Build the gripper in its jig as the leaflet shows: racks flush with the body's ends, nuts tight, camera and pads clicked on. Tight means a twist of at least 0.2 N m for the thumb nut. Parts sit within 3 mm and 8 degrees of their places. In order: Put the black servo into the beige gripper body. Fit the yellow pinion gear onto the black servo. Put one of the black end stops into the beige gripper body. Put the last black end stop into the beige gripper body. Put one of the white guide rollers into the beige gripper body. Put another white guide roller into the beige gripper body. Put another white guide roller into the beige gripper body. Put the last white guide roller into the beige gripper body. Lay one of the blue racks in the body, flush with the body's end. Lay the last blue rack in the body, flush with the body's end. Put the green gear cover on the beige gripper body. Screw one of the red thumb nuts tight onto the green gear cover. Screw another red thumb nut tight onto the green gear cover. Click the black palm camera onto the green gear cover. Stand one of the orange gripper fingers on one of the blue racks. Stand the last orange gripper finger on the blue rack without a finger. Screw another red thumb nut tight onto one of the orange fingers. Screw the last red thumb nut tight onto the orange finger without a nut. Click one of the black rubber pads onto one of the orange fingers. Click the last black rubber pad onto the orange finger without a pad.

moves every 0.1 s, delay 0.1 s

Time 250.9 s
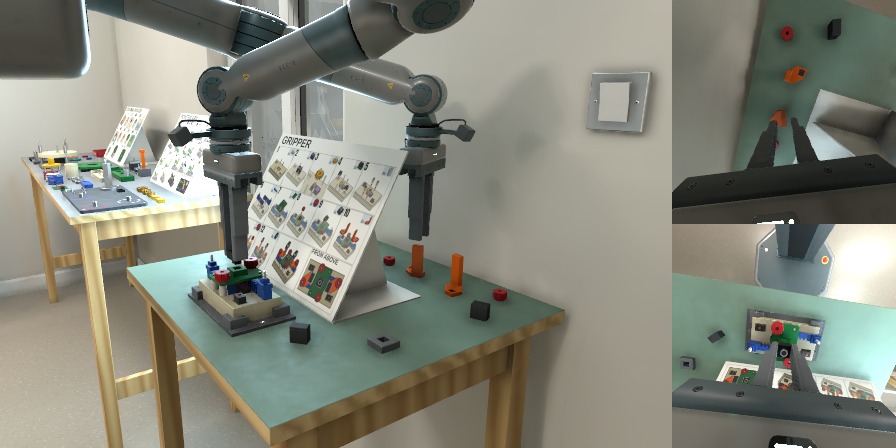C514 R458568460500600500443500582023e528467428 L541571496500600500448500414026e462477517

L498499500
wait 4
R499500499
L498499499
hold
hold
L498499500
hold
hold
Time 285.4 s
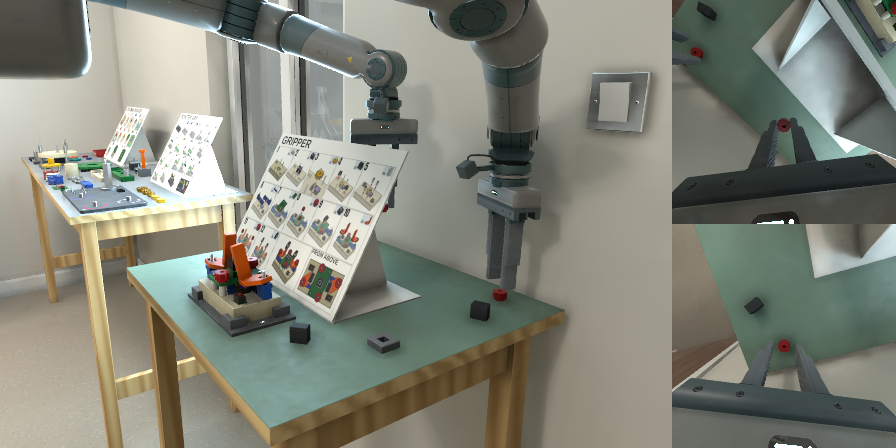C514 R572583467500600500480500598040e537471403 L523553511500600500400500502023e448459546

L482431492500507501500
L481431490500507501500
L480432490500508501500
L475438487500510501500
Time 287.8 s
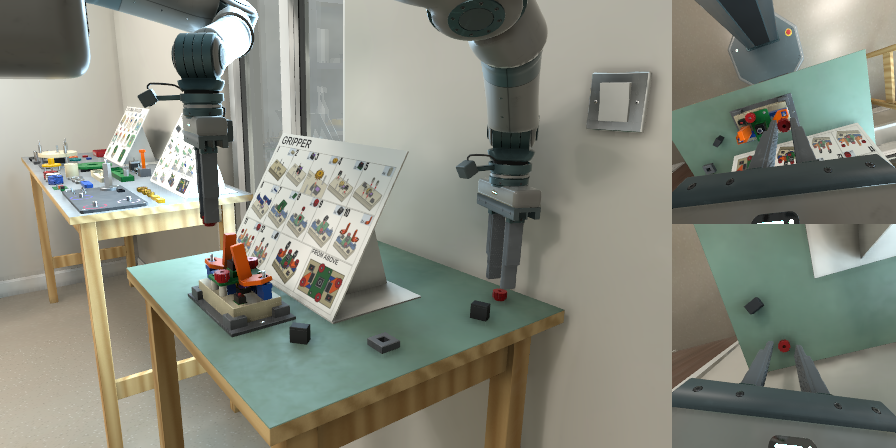C514 R572583467500600500480500598040e537471403 L445556470500600500457500590023e442466551

L498505500
L499502500
hold
hold
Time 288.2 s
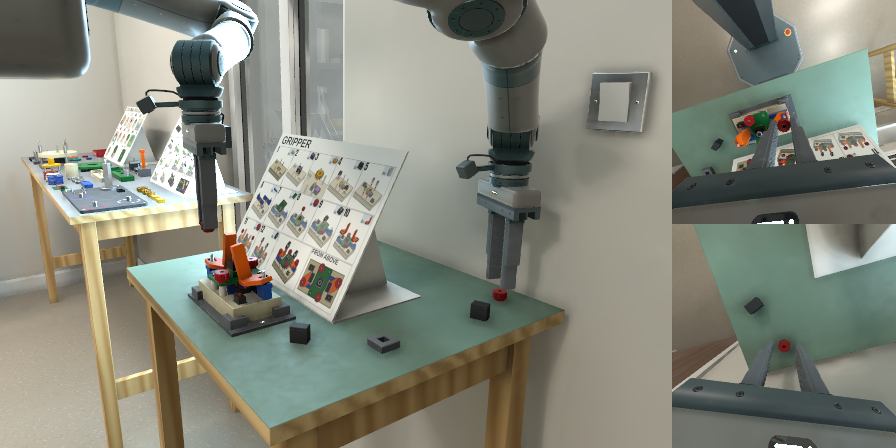C514 R572583467500600500480500598040e537471403 L445558470500600500457500591023e442467551

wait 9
L499502500
L499506500
L499511500
L499515500500500499500
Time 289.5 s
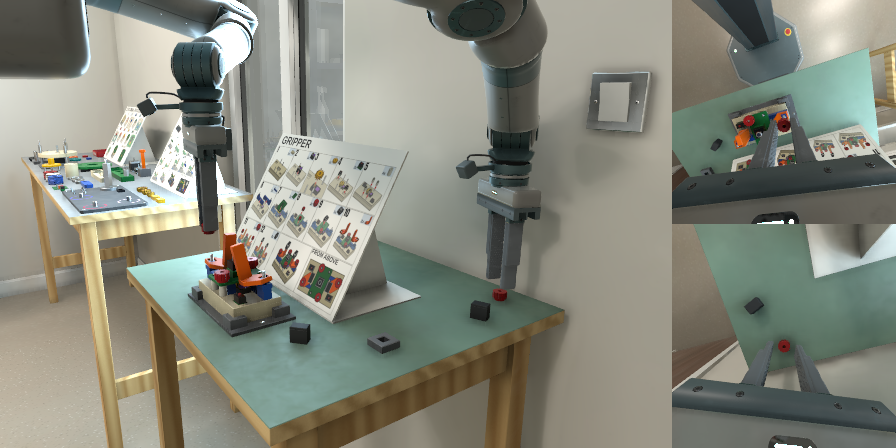C514 R572583467500600500480500598040e537471403 L445559470500600500457500590023e441468551

L498518500
L498518500
L499516500
L499512499
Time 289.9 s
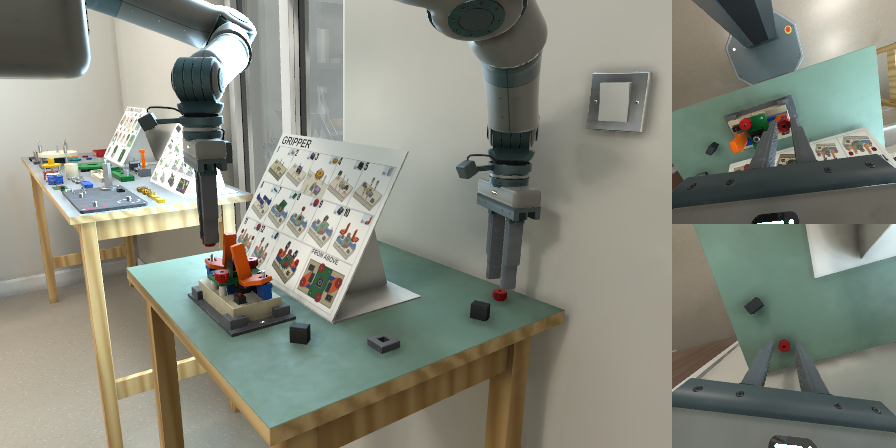C514 R572583467500600500480500598040e537471403 L445565470500600500457500590023e440473551

L499509500
L499506500
L499506500
L499506500
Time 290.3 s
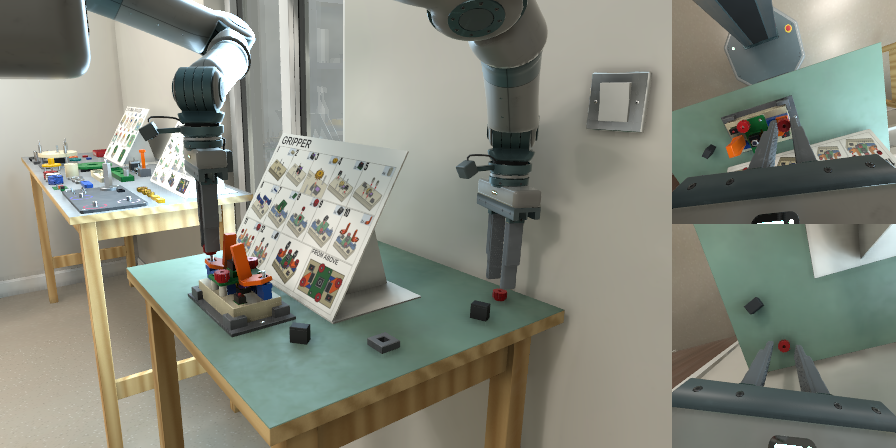C514 R572583467500600500480500598040e537471403 L445568470500600500457500591023e440475550

L499506500
L499505500
hold
L498502499
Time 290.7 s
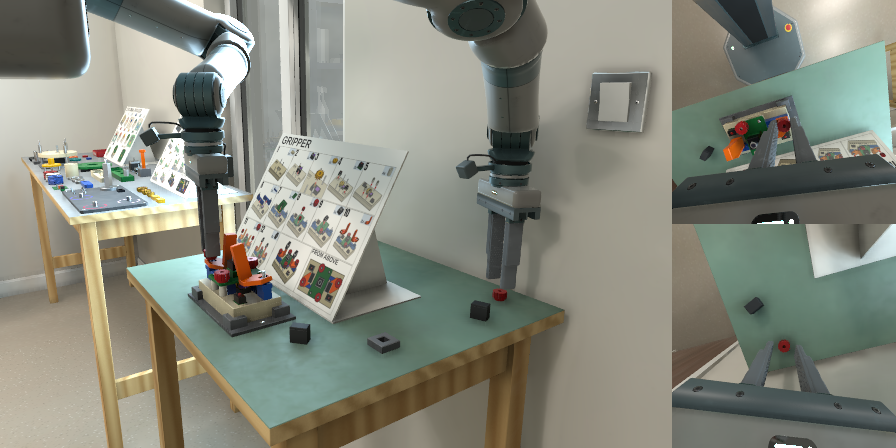C514 R572583467500600500480500598040e537471403 L445570470500600500457500590023e439476550

hold
hold
L498501499500501500500
hold
hold
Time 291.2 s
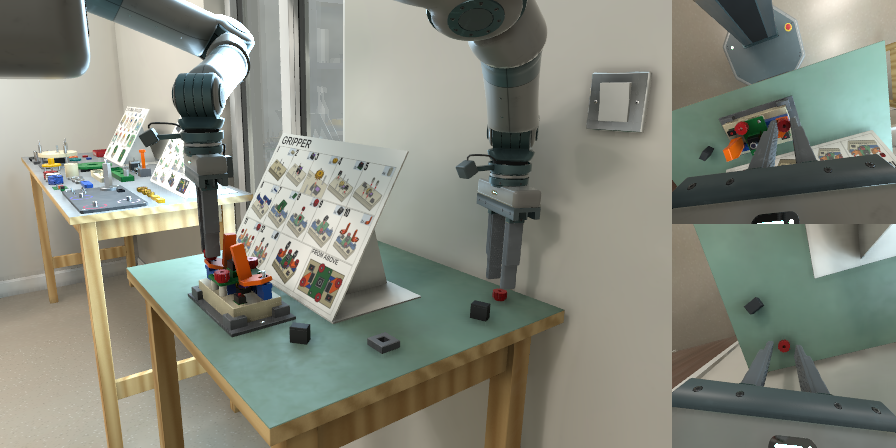C514 R572583467500600500480500598040e537471403 L445570470501600500458500591023e439476550

hold
L499501500500518500490
L499501500500537500500e515476495
L499501499500552500500
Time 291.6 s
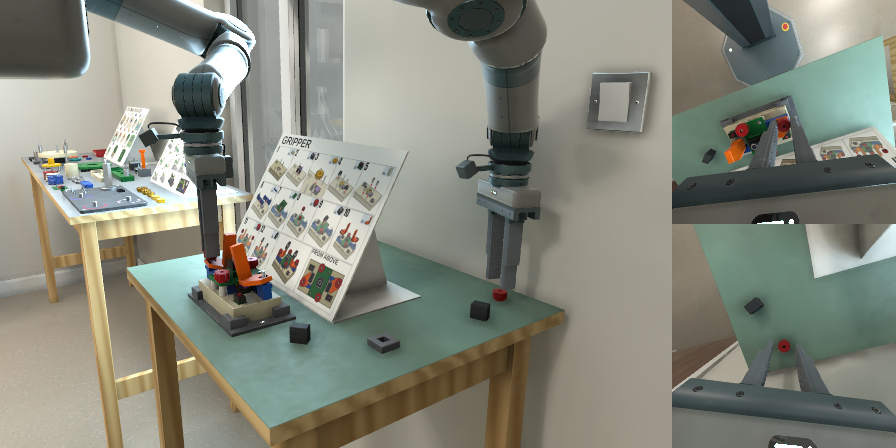C514 R572583467500600500480500598040e537471403 L445570470501600500473500596023e441474549

L498501499500557500500
L498501499500558500500e514479491
L498501500500558500500e506489496
L498501500500558500500e503494498
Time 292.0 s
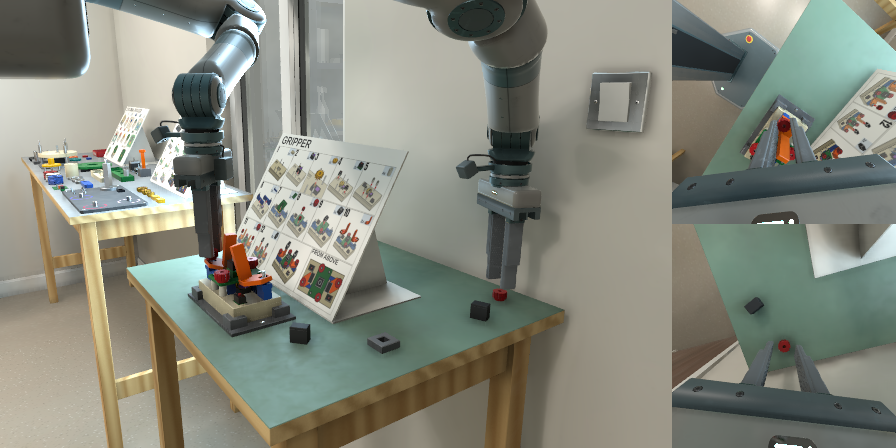C514 R572583467500600500480500598040e537471403 L445570470500600500537500593023e447465546

L498501500500558500500e501497500
L498501500500559500500e506490496
L498501500500556500500
L498501500500540500500
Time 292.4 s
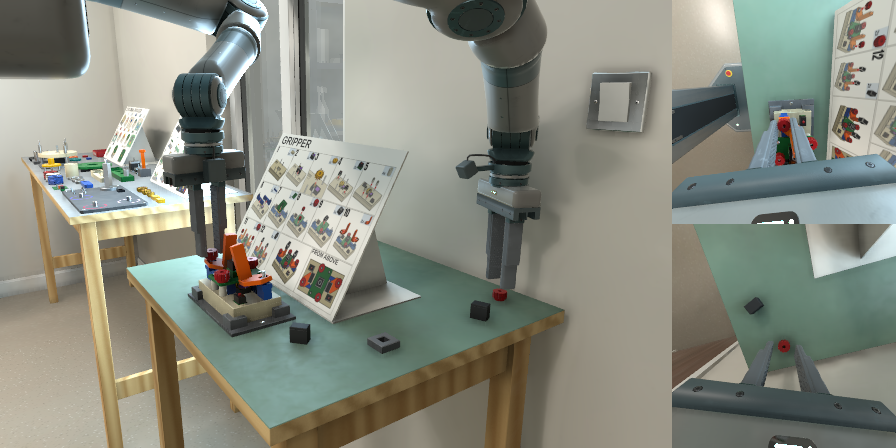C514 R572583467500600500480500598040e537471403 L445570470500600499586500551023e449462544

L498501500500522500510
L498502500500508500506
L497504500500499500500
L497502499500478500500
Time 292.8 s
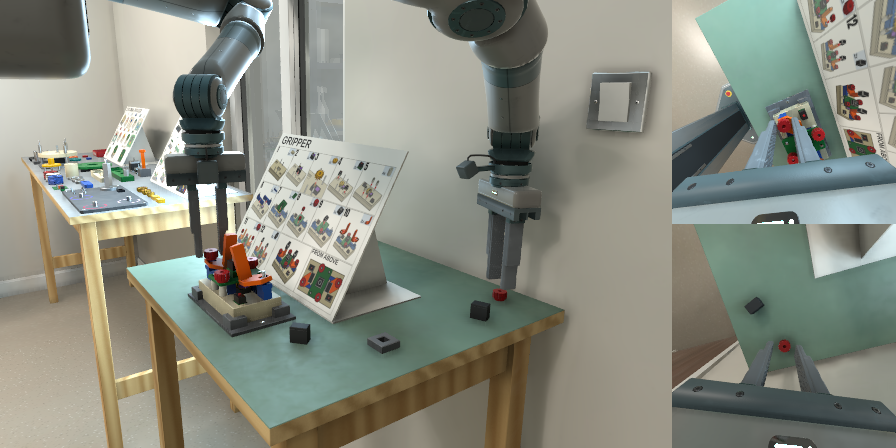C514 R572583467500600500480500598040e537471403 L445571470500600499594500534029e451460543

L498501499500455500500
L499500500500438500500
L498500501500431500500
L498500501500429500500
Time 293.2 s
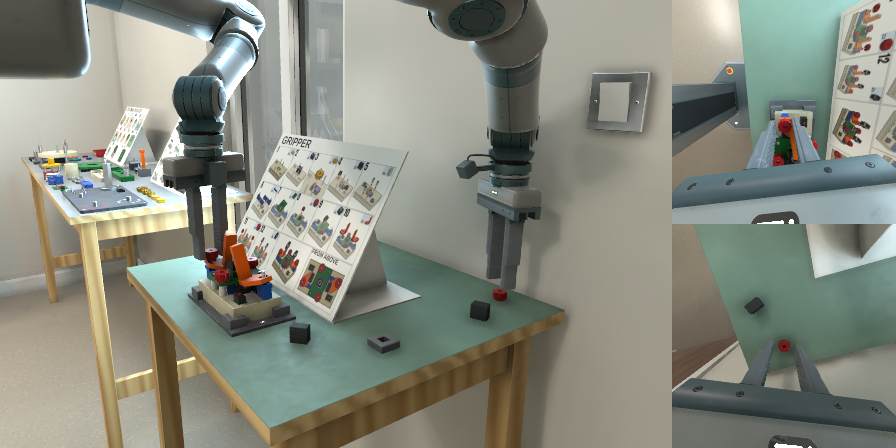C514 R572583467500600500480500598040e537471403 L445571470500600499559501581029e443471548

L498500500500428500500
L499500500500428500500
L499500500501432499500
L499500500501451499500
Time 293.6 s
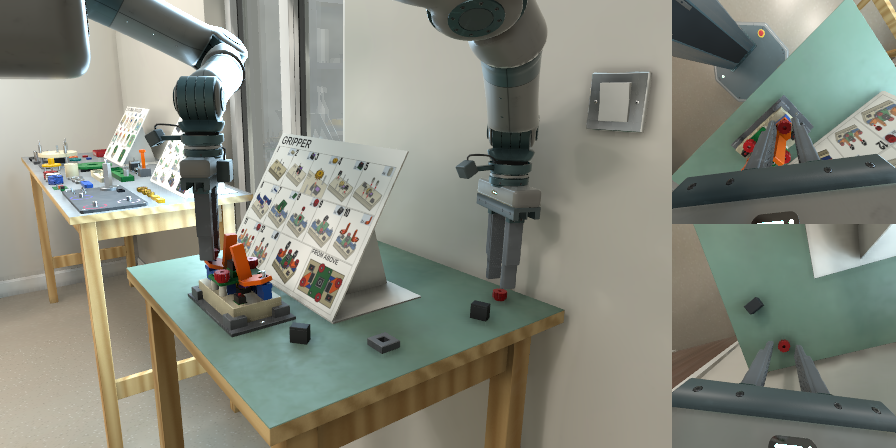C514 R572583467500600500480500598040e537471403 L445571470500600500481500598029e433485552

L499499500500477499489
L499499500500513500500
L499499499500543500500e519473498
L499499499500562500500
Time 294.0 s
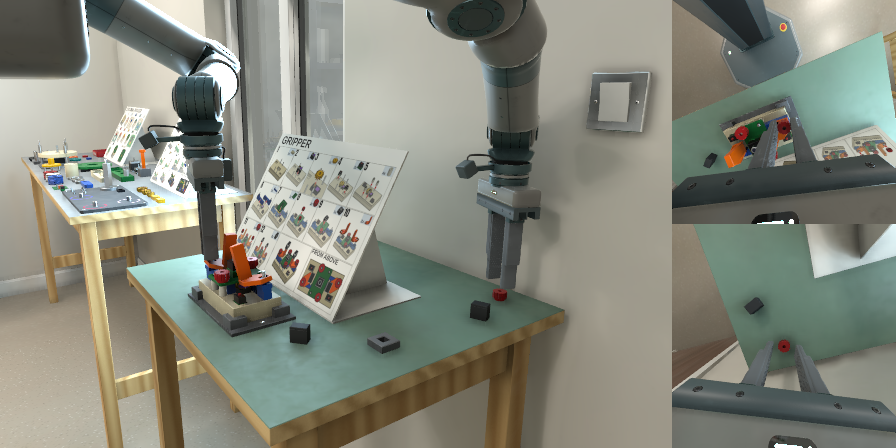C514 R572583467500600500480500598040e537471403 L445571470500600500478500598023e432486552

L499499499500570500500
L499499500500572500500
L499499500500572500500e531455486
L498499500500572500500
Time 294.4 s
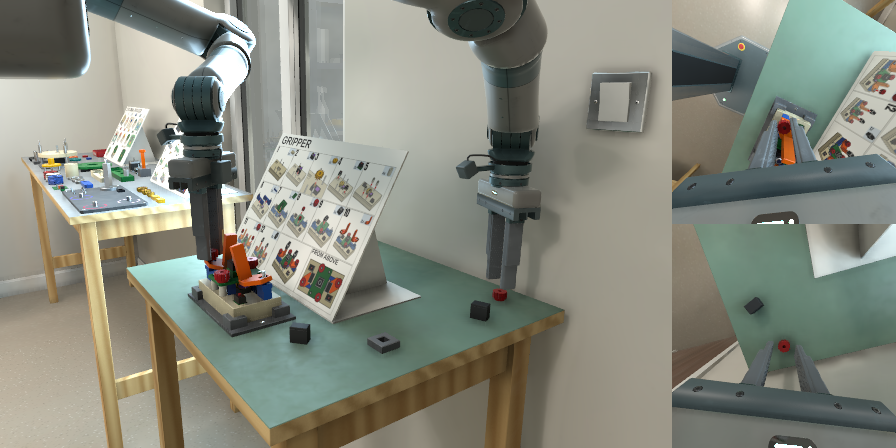C514 R572583467500600500480500598040e537471403 L445571470500600500556500583023e442472548

L498499500500568500500
L498499500500549500500
L499499500500523500510
L499499500500486500506
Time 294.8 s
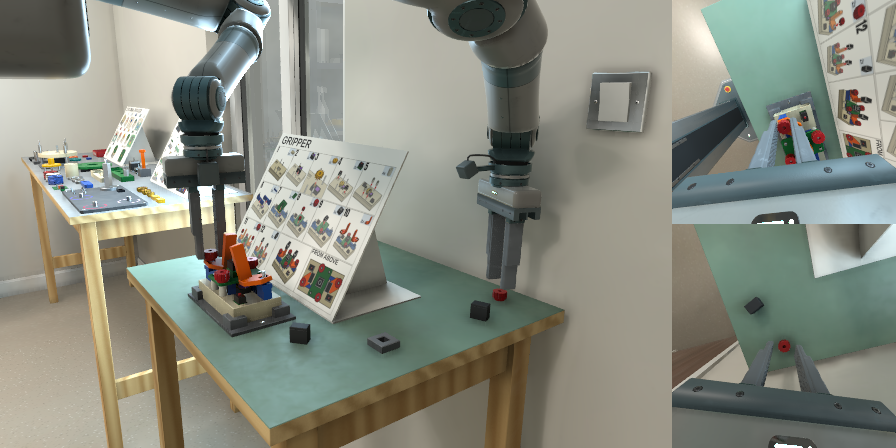C514 R572583467500600500480500598040e537471403 L445571470500600500594500535031e450462543

L499499500500457500500
L498500501500438500500
L498500501500431500500e470539518
L498500501500429500500
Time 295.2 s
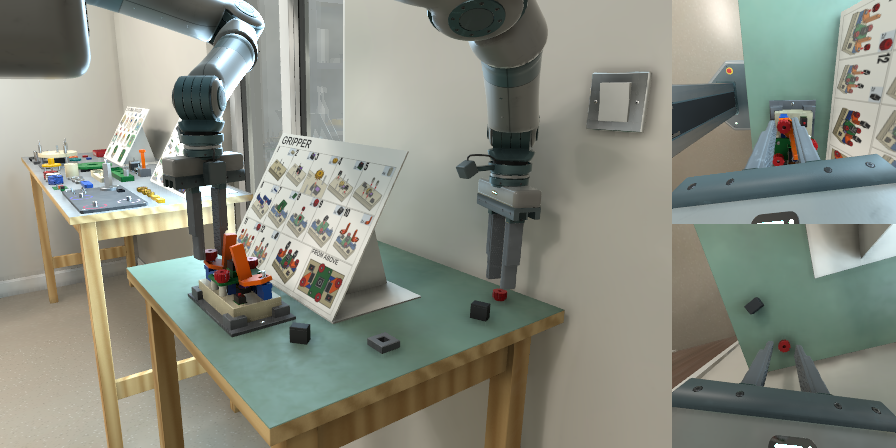C514 R572583467500600500480500598040e537471403 L445571470500600500559500581029e443472548

L499500500500428500500
L499500500500428500500
L499500500500432500500
L499500500500451499500
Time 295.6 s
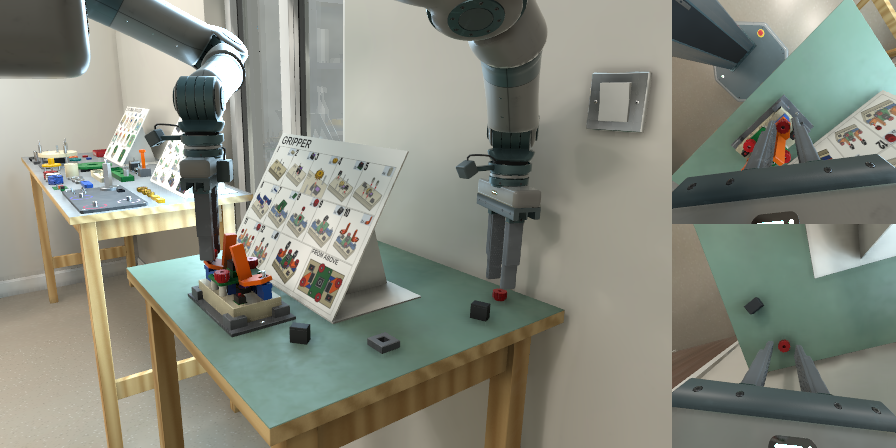C514 R572583467500600500480500598040e537471403 L445571470500600500481500598029e433485552

L499500500500477499489
L499499500500513499500
L499499500500543500500
L499499500501562500500e528462495
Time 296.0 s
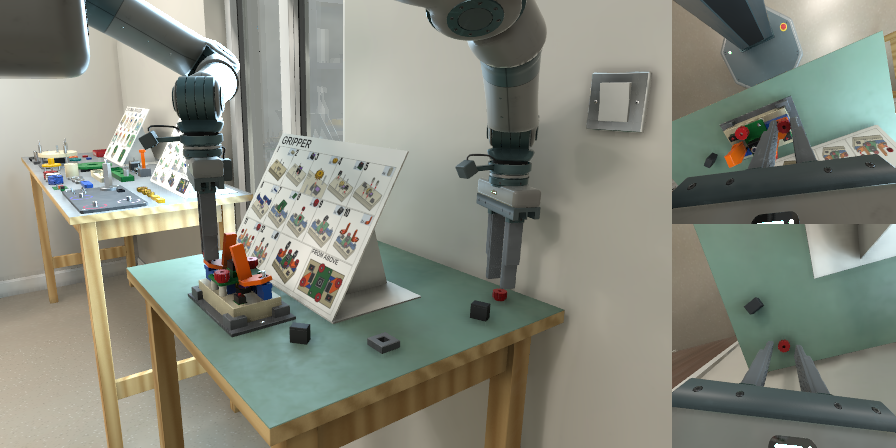C514 R572583467500600500480500598040e537471403 L445571470501600500479501598023e432486552

L499499499500570500500
L499499499500571500500
L498499500500572500500
L498499500500572500500
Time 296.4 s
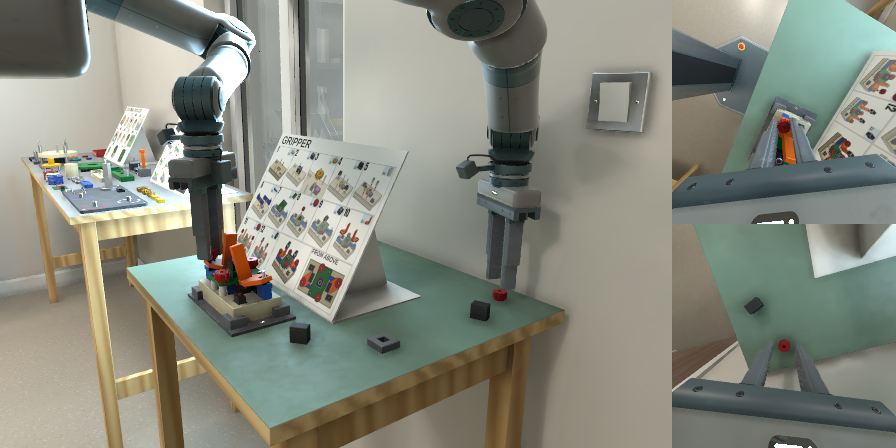C514 R572583467500600500480500598040e537471403 L445571470501600499556500583023e442473549

L498499500500568500500
L498499500500549500500
L499499500500523500510e511482492
L499499500500487500506
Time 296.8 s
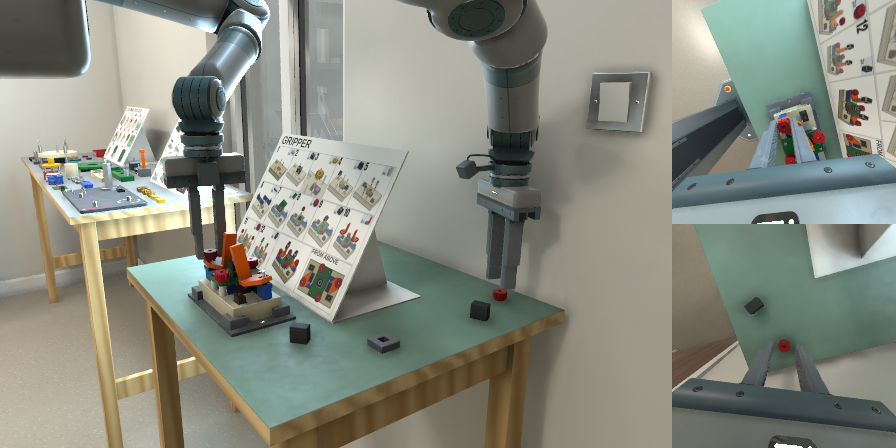C514 R572583467500600500480500598040e537471403 L445571470500600499593500536023e450462544

L499499500500457500500
L498499501500438500500
L498500501500430500500
L498500501500428500500
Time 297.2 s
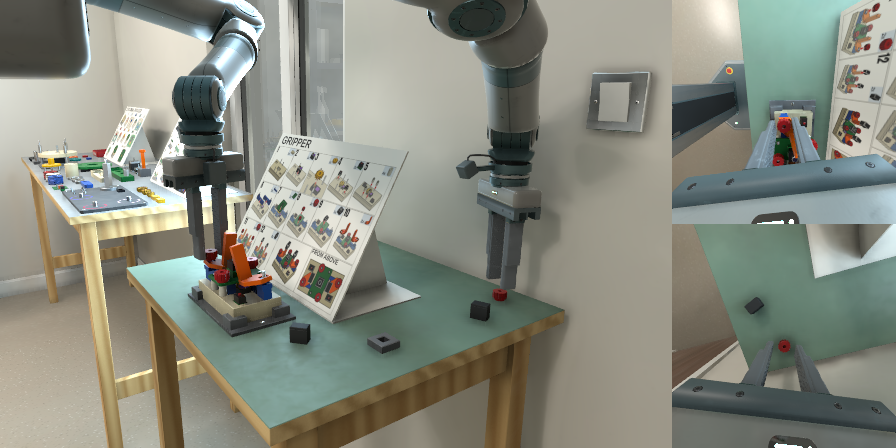C514 R572583467500600500480500598040e537471403 L445571470500600499559500581029e443472548

L499500500500428500500
L499500500500428500500
L499500500500432500500e473534506
L498500500500451500500
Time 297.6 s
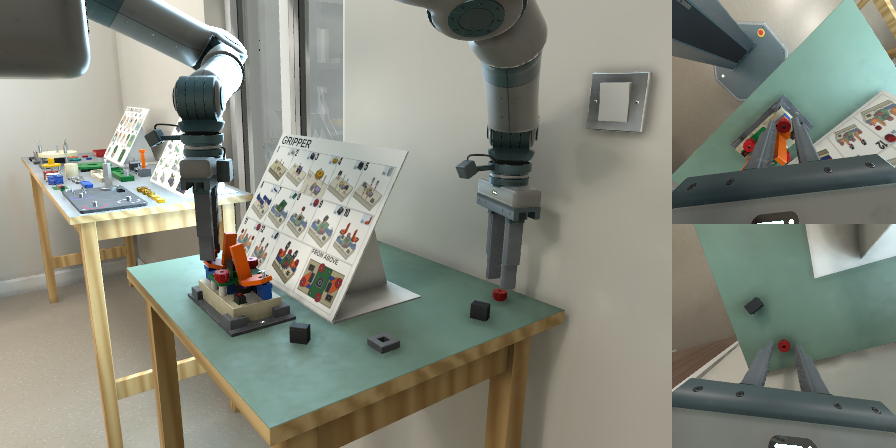C514 R572583467500600500480500598040e537471403 L445571470500600499481501598029e432486552

L499500500501477500489
L499499500500514499500
L499499500500543499500
L499499499500562500500
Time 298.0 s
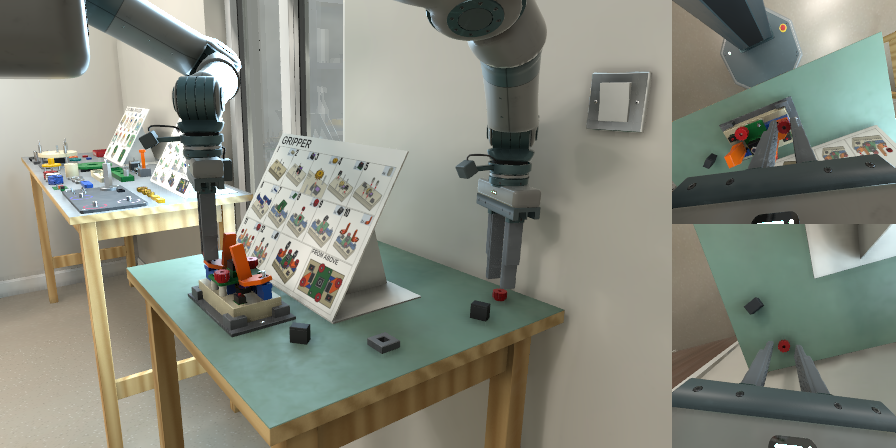C514 R572583467500600500480500598040e537471403 L445571470501600500479500598023e433485552

L499499499500569500500
L499499499500572500500
L499499500500572500500
L498499500500572500500
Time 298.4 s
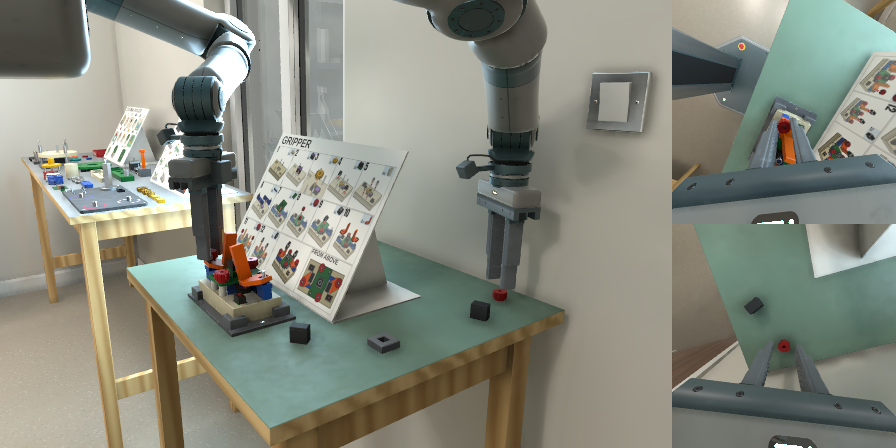C514 R572583467500600500480500598040e537471403 L445571470500600499556500583023e442473548

L498499500500568500500
L498499500500549500500
hold
hold
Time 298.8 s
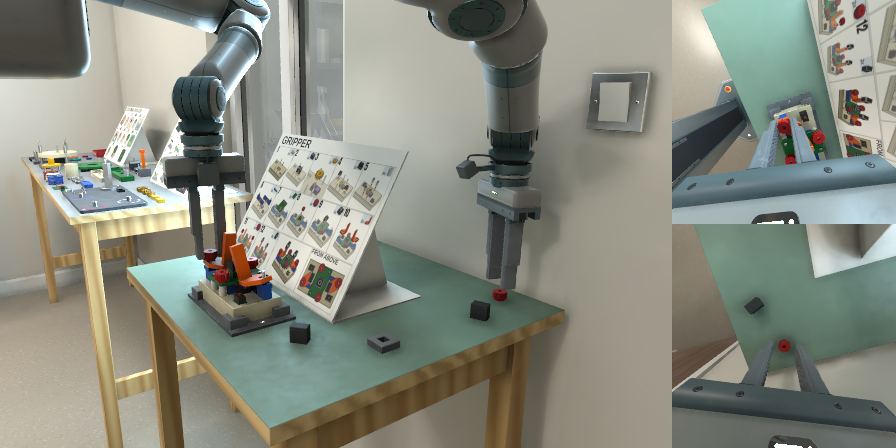C514 R572583467500600500480500598040e537471403 L445571470500600500594500535023e450462543

hold
hold
L499499500
hold
hold
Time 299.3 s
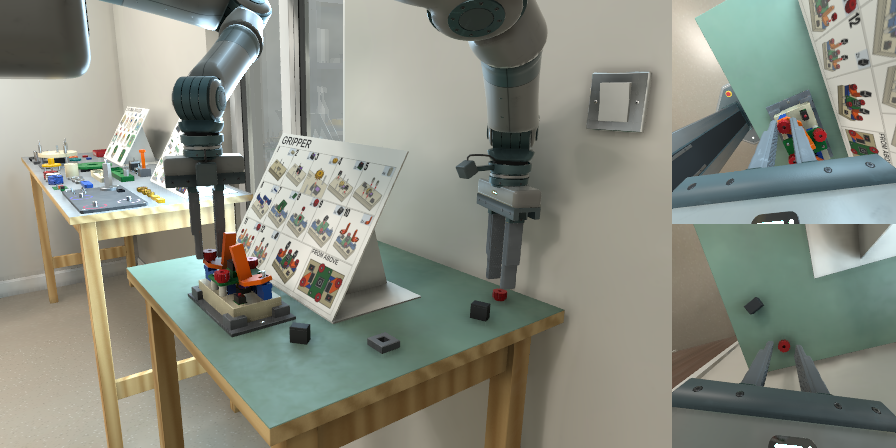C514 R572583467500600500480500598040e537471403 L445571470500600499594500533023e450462543

L499499500500477500510
L499499500500454500506
L498500500500436500500e473535519
L498500501500431500500
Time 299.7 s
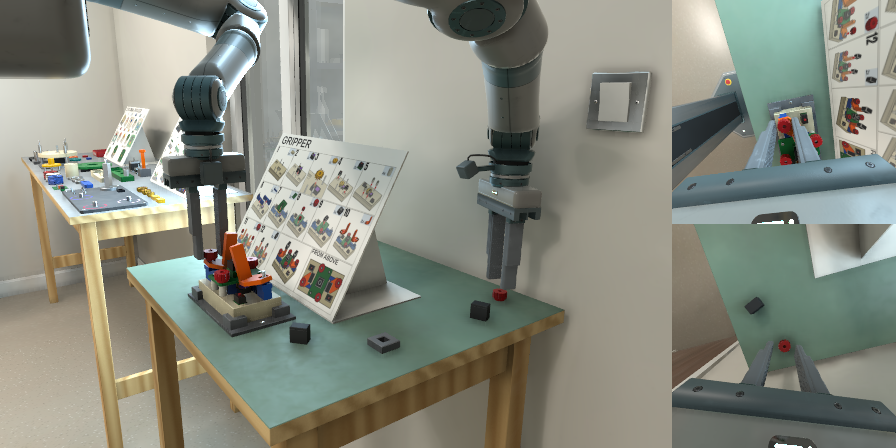C514 R572583467500600500480500598040e537471403 L445571470500600499574501567029e445469547

L499500501500429500500
L499500500500428500500
L499500500501428500500
L499500500501432500500
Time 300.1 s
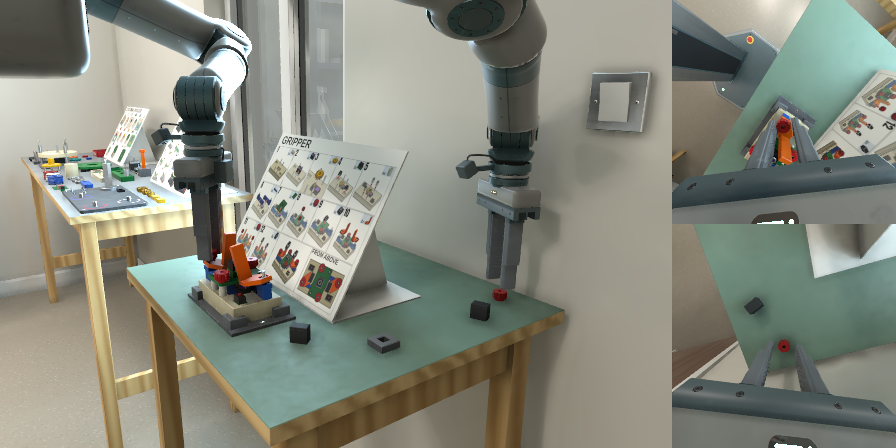C514 R572583467500600500480500598040e537471403 L445571470500600500501500600029e435482551

L499500500501451499500
L499500500500477499489
L499499500500514499500
L498499499500543500500
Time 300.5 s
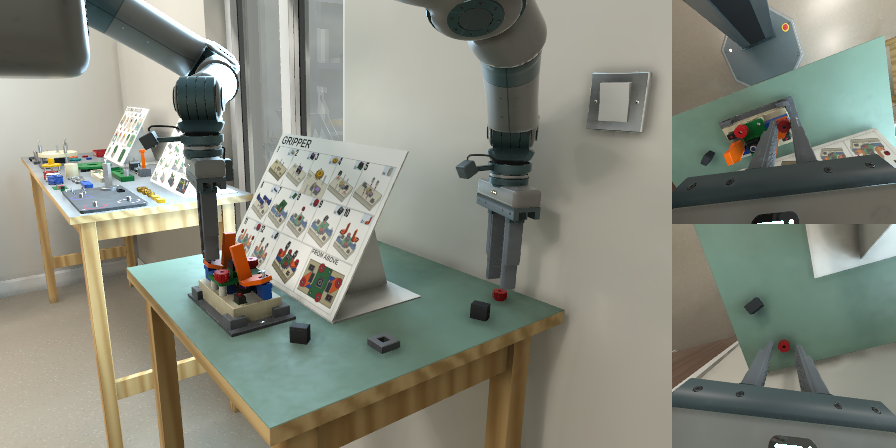C514 R572583467500600500480500598040e537471403 L445571470500600500465500594024e431488552

L499499499500562500500
L499499499500569500500
L499499500500571500500e531455491
L498499500500572500500
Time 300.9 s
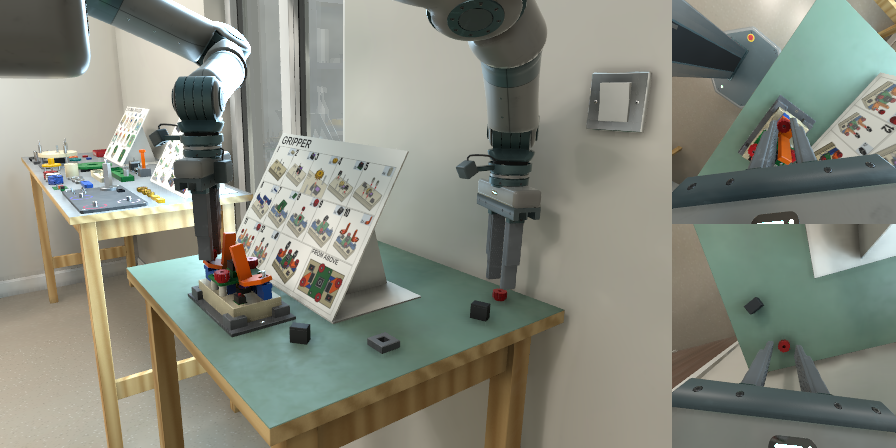C514 R572583467500600500480500598040e537471403 L445571470501600500538500593024e440476550

L498499500500572500500
L498499500500568501500
L498499500500549501500
L499499500500523500510
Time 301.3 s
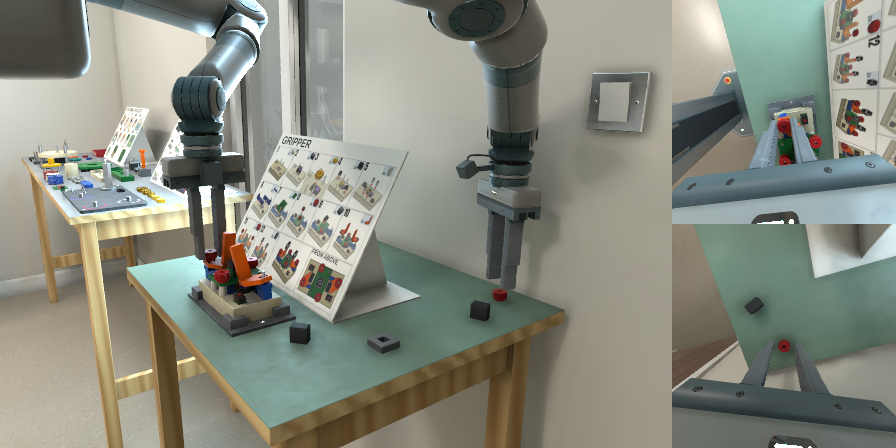C514 R572583467500600500480500598040e537471403 L445571470500600499591500541024e449463544

L498499500500487500506
L499499501500457500500
L498500501500438500500
L499500501500430500500
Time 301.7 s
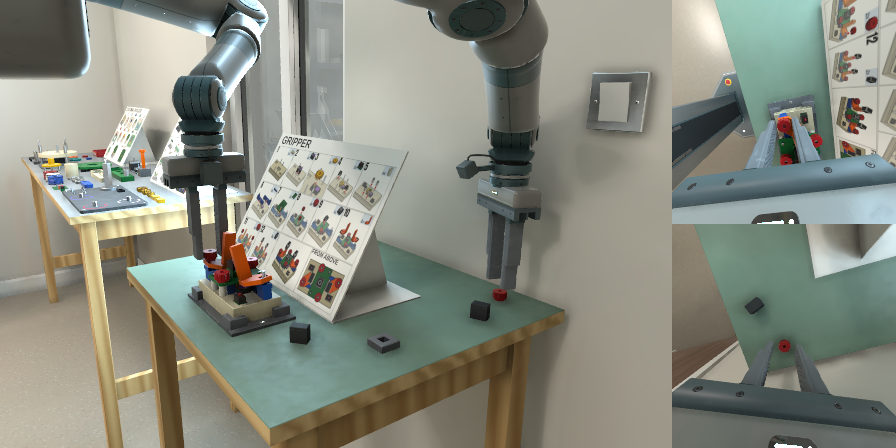C514 R572583467500600500480500598040e537471403 L445571470500600499574501567030e445469547

L498500500500429500500
L499500500500428500500
L499500500501428500500
L499500500501432500500
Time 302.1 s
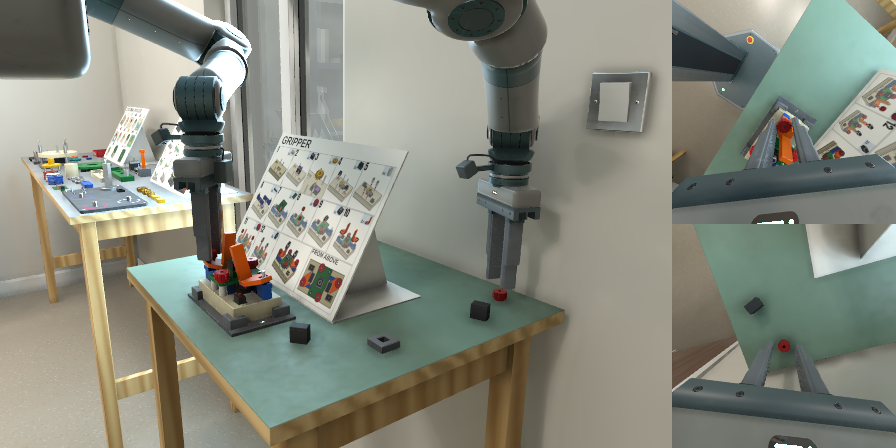C514 R572583467500600500480500598040e537471403 L445571470500600500501500600030e435483551

L499500500501451499500
L499499500500477499488e491509502
L499499500500514499500
L499499500500543500500
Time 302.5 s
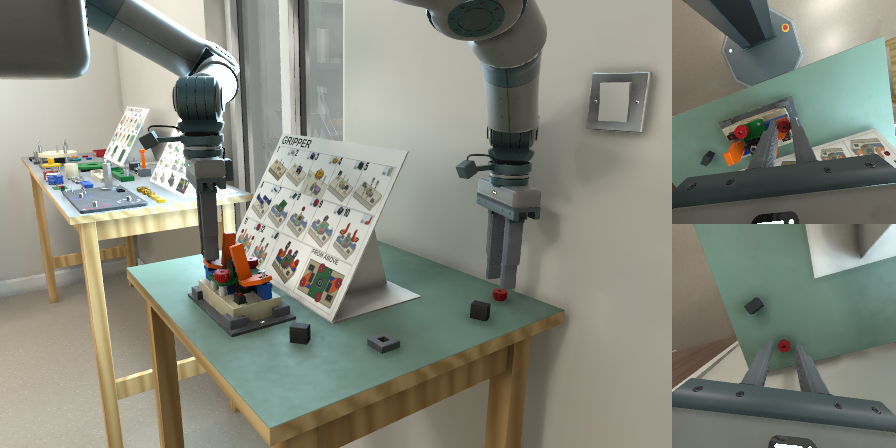C514 R572583467500600500480500598040e537471403 L445571470500600500465500594024e431488552

L499499499500562500500
L499499499500569500500
L499499500500571500500
L498499500500572500500
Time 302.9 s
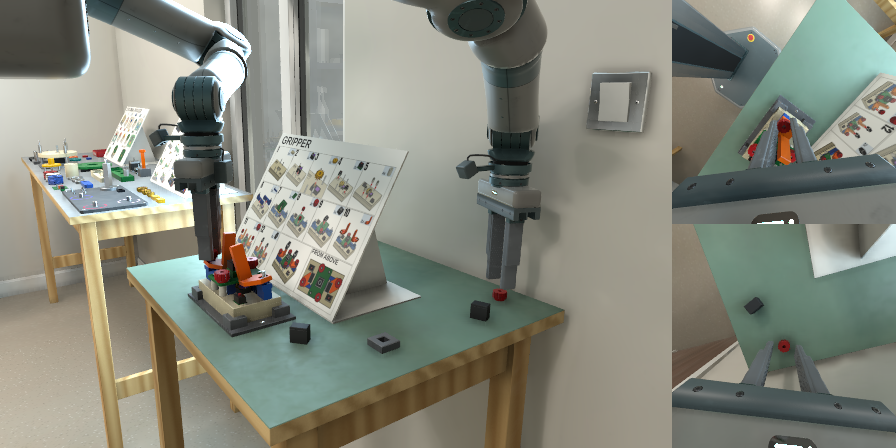C514 R572583467500600500480500598040e537471403 L445571470501600500538500593024e439477550

L498499500500572500500e531454484
L498499500500568500500
L499499500500549500500
L499499500500523501510
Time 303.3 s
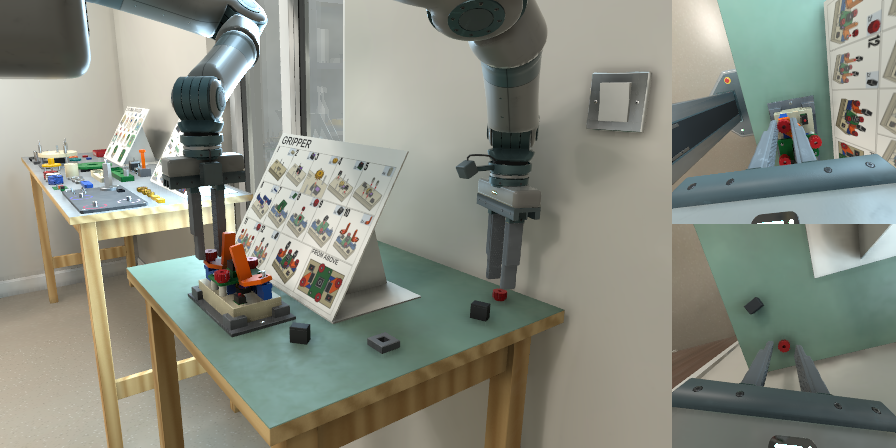C514 R572583467500600500480500598040e537471403 L445571470500600499591500541024e449463544

L498499500500487501506
L498499500500457500500
L498500501500438500500
L498500501500431500500
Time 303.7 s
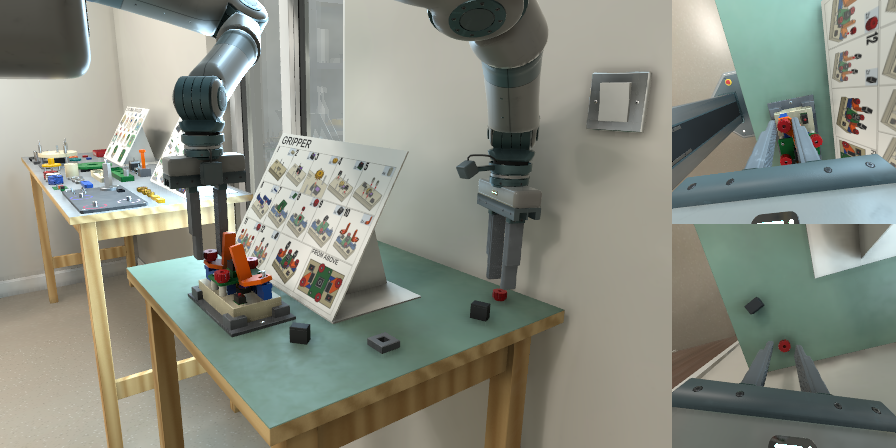C514 R572583467500600500480500598040e537471403 L445571470500600499574501567030e445469547

L499500501500429500500
L499500500500428500500
L499500500501428499500
L499500500501432499500
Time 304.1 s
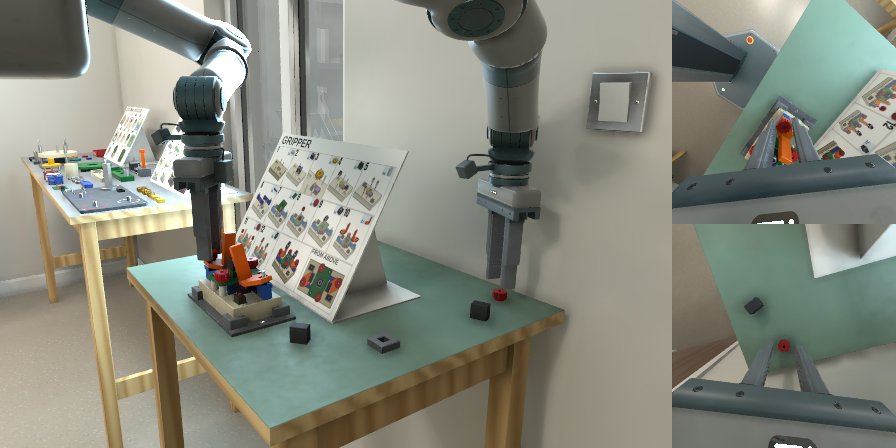C514 R572583467500600500480500598040e537471403 L445571470500600500501500600030e435483551

L499499500500451499500
L499499500500477500488
L499499500500513500500
L499500500500543500500e520472498
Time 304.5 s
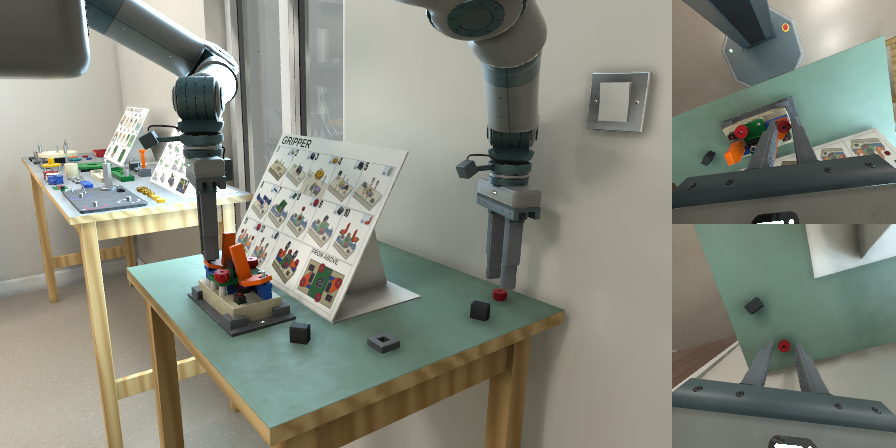C514 R572583467500600500480500598040e537471403 L445571470500600500465500594024e430489552

L499500499500562500500
L499500499500570500500
L499500499500571500500
L499500500500572500500
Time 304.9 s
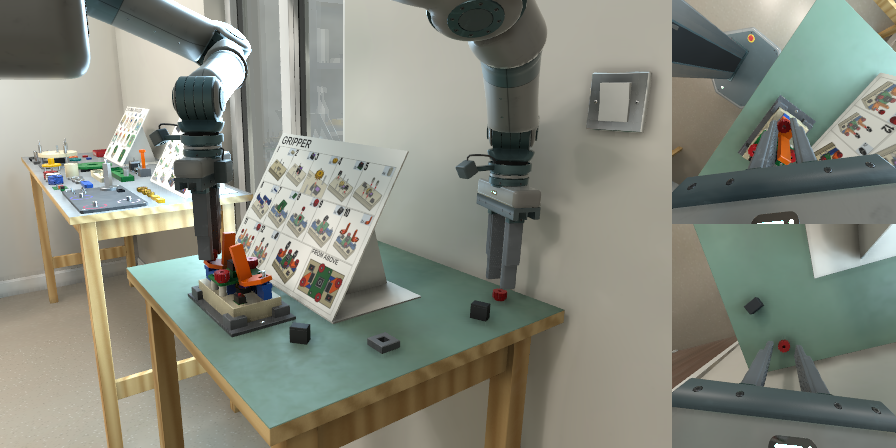C514 R572583467500600500480500598040e537471403 L445571470500600500538500593024e440476550

L499500500500572500500
L498499500500568500500
L498499500500548500500
L498499500500523500510
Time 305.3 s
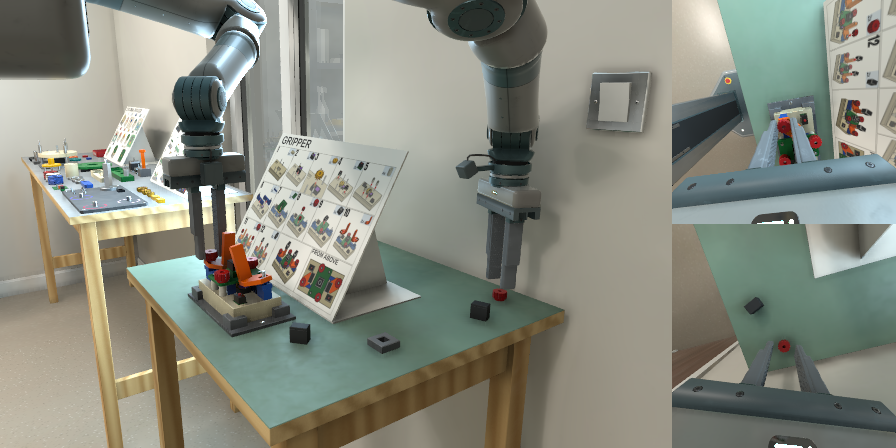C514 R572583467500600500480500598040e537471403 L445571470500600500591500541024e449464544

L499499500500487500506
L499499501500458500500e482522513
L498500501500438500500
L498500501500430500500
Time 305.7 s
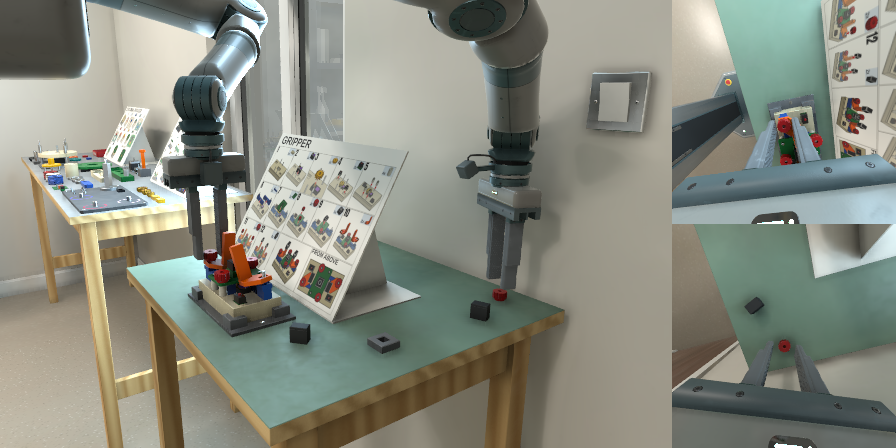C514 R572583467500600500480500598040e537471403 L445571470500600499574501567030e445469547

L498500500500428500500
L499500500500428500500
L499500500501428499500
L499500500501432499500
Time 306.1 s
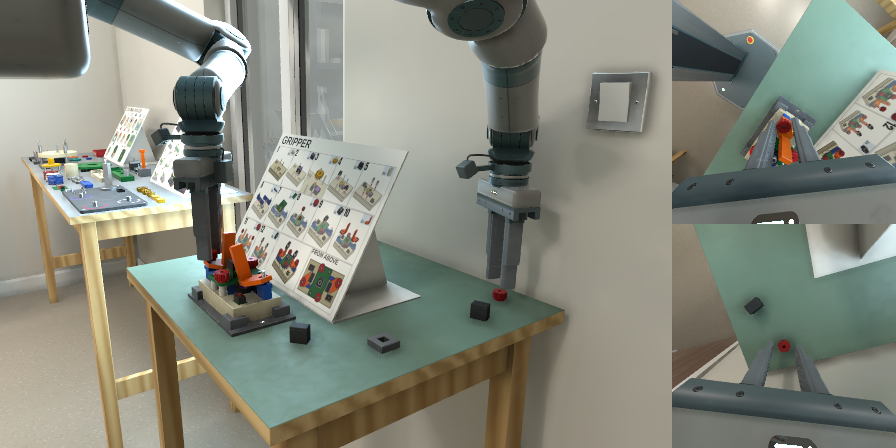C514 R572583467500600500480500598040e537471403 L445571470500600500501500600030e434483551

L499500500500451499500
L499499500500477500488
L499499500500514500500e507488501
L499499500500543500500
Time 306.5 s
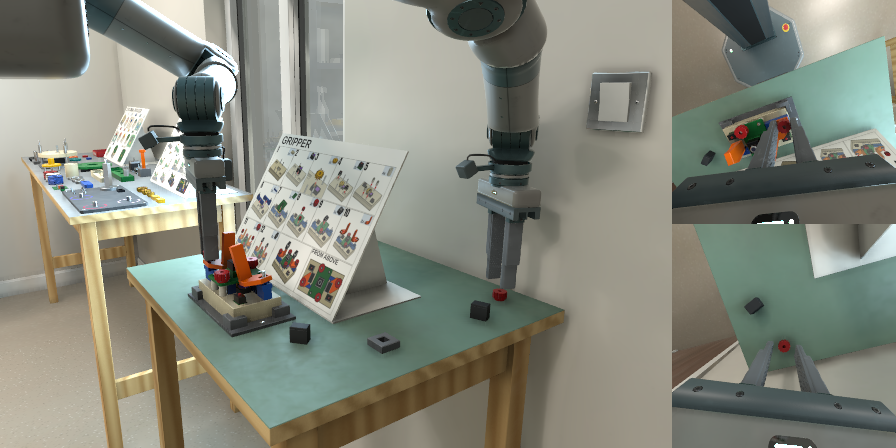C514 R572583467500600500480500598040e537471403 L445571470500600500465500594024e430489552

L500499500500562500500
L499499499500569500500
L499499499500571500500
L498499500500572500500e531455487
